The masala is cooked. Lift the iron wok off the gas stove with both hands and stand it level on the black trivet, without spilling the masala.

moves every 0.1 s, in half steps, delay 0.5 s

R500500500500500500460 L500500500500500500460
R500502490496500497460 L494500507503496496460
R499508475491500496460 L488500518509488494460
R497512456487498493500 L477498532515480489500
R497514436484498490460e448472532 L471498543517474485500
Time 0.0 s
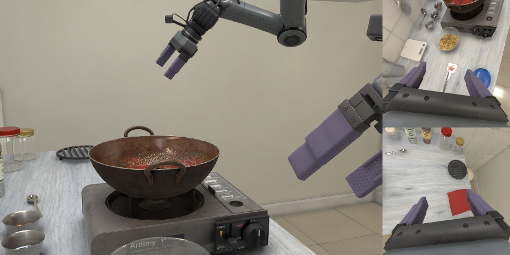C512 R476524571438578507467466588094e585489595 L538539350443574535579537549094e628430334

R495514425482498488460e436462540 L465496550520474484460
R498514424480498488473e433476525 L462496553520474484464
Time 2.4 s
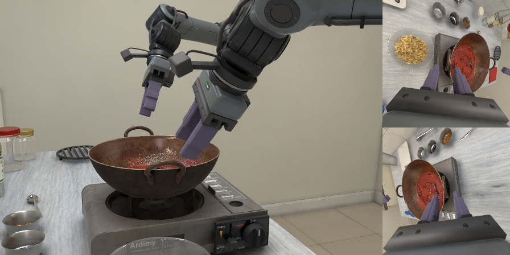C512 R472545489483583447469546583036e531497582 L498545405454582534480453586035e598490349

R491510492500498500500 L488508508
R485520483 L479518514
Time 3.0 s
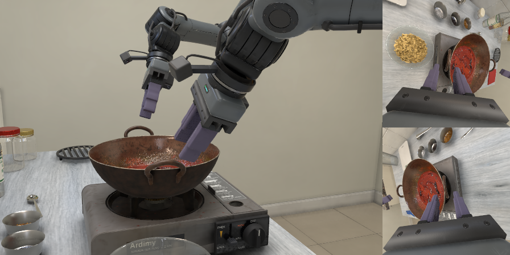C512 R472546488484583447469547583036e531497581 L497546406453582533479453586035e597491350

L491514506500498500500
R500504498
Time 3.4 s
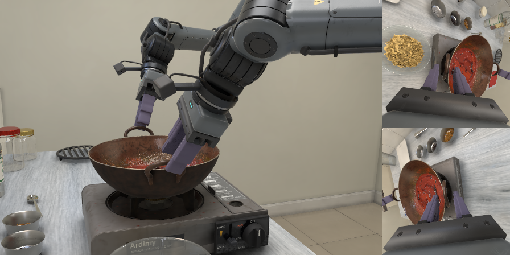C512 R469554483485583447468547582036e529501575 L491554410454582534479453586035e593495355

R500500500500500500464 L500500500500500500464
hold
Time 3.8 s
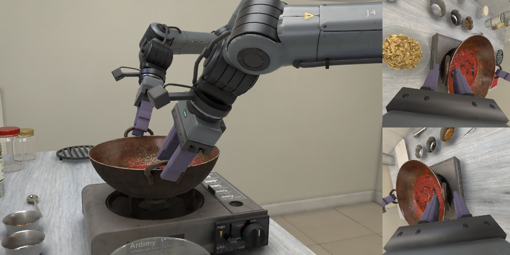C512 R468556481484583447468547582036e529502573 L490556411453582533478453586035e591497357

hold
hold
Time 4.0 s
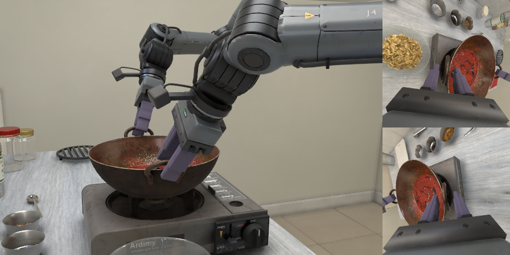C512 R469556481484583447468547582036e529502573 L490556411453582533478453586035e591497357

hold
hold
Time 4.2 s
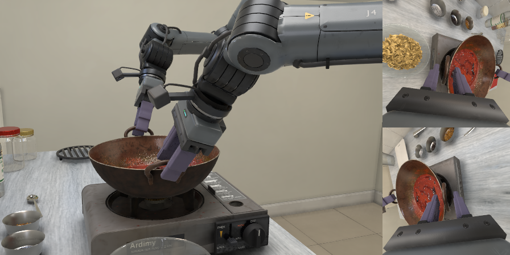C512 R469556481484583447468547582036e529502573 L490556411453582533478453586029e591497357

R500498502 L500498500
R498494502 L500494500
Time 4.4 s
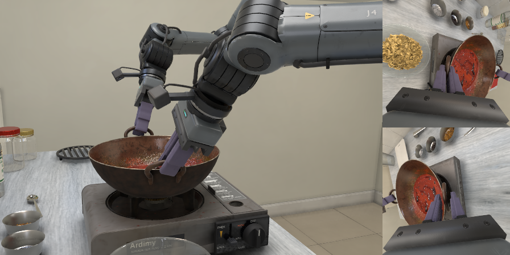C512 R469556481484583447468547582017e529502573 L490556411453582533479453586010e591497357

R498486502500502500500 L498486500
R498474502 L498474500500498502500
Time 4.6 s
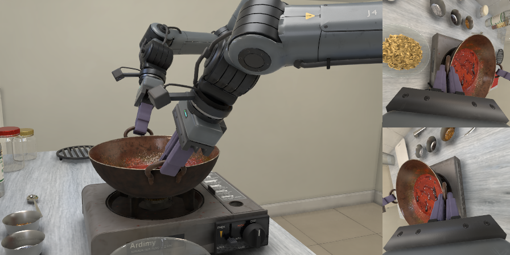C512 R469556481484583446467547582009e529502573 L490556411453582533479453586010e591497357

R494462499497502504500 L495462497
R494462499e499496504 L495460497
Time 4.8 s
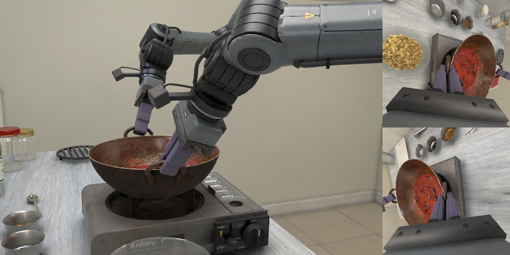C512 R469556481484583446467547582009e529502573 L490556411453582533480453586010e591497357

R496460499e498498502 L496460497
R496468501e496496501 L498470498
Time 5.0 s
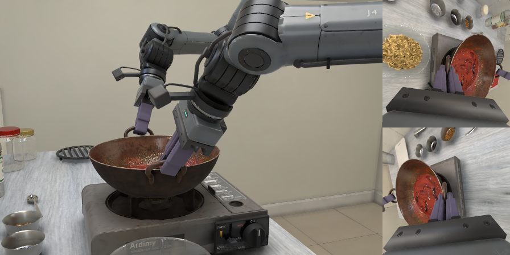C512 R469556481485583447467546582009e529502573 L490556411454582533479453586010e591497357

R496478501e497496504 L498480498
Re501498504 L498490498
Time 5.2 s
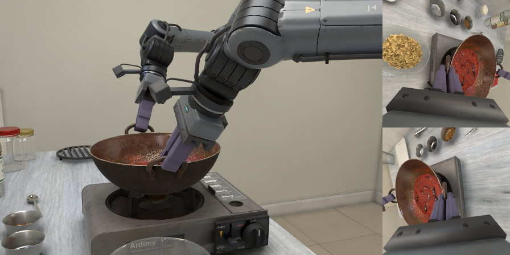C512 R469554481484583447467546582009e528502573 L490554411453582533479454586010e590497356

hold
hold
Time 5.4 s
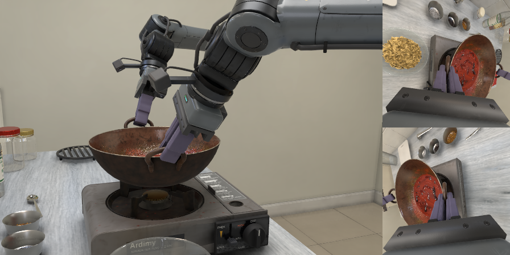C512 R469550481484583447466546582009e528501574 L490550411453582533480454586010e590495355

R496494501 L498494498
B501495500
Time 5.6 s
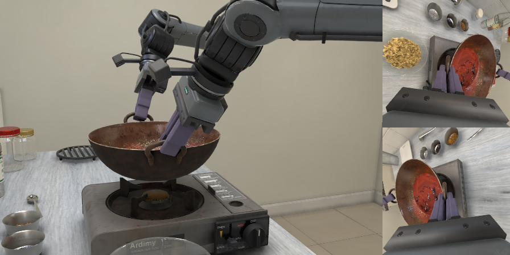C512 R469547481484583447466546582009e527501574 L490547411453582533480454586010e589495355

B502488500
B502479500
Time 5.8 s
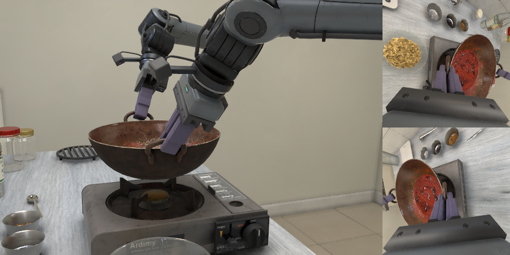C512 R469547481484583447466546582009e527501574 L490547411453582533480454586010e589494355

B503471500
B505464500
